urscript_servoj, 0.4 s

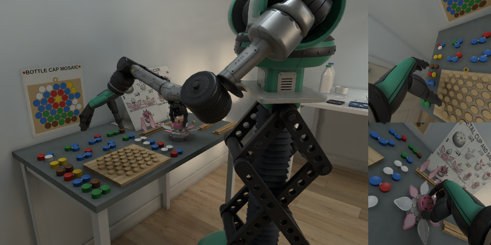R joints -32 5 -1 129 -24 -68 45, 302 -289 75, -1 -5 -100, 79 -61 2, 29, tips 16 16 124, 16 74 125, 6 45 62, -10 42 56, -22 42 51. L joints 45 15 -56 85 14 -77 53, 549 14 166, 0 0 -100, -100 0 0, 96, tips 15 12 123, 21 -106 124, 4 -106 125, -13 -107 122, -28 -104 102. Torso joints 354. Base. Camera 279 882 476, 0 -95 -32, -100 0 1
servoj([-0.5532, 0.0927, -0.0128, 2.2445, -0.4203, -1.1889, 0.7917]) # right
rq_move(179) # right
set_thumb([0.016, 0.016, 0.124]) # right
set_index([0.016, 0.074, 0.125]) # right
set_middle([0.006, 0.045, 0.062]) # right
set_ring([-0.010, 0.042, 0.056]) # right
set_little([-0.022, 0.042, 0.051]) # right
servoj([0.7814, 0.2653, -0.9755, 1.4917, 0.2436, -1.3373, 0.9231]) # left
rq_move(0) # left
set_thumb([0.015, 0.012, 0.123]) # left
set_index([0.021, -0.106, 0.124]) # left
set_middle([0.004, -0.106, 0.125]) # left
set_ring([-0.013, -0.107, 0.122]) # left
set_little([-0.028, -0.104, 0.102]) # left
set_torso([0.354])
set_base([0.000, 0.000, 0.0000])

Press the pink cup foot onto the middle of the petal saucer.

servoj([-0.5586, 0.1037, -0.0162, 2.2411, -0.4177, -1.1849, 0.8041]) # right
rq_move(220) # right
set_thumb([0.018, 0.037, 0.120]) # right
set_index([0.018, 0.053, 0.120]) # right
set_base([0.000, 0.000, -0.0002])
